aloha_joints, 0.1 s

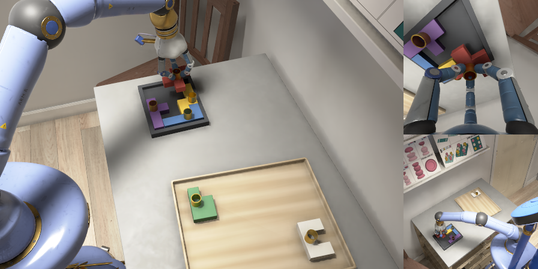R joints -53 52 -19 64 12 60 4, 524 408 98, 13 1 -99, 84 54 11, 19, tips 0 -19 145, 15 8 144, -15 7 144. Torso joints 542. Base. Camera 393 -410 864, 15 59 -79, 97 -24 1
[-0.928, 0.903, -0.333, 1.119, 0.204, 1.052, 0.070, 0.13, 0.000, -0.019, 0.145, 0.015, 0.008, 0.144, -0.015, 0.007, 0.144, 0.542, 0.000, 0.000, 0.000]

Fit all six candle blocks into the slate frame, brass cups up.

[-0.929, 0.917, -0.326, 1.139, 0.207, 1.016, 0.071, 0.03, 0.000, -0.006, 0.139, 0.000, -0.001, 0.135, 0.000, -0.003, 0.135, 0.542, 0.000, 0.000, 0.000]
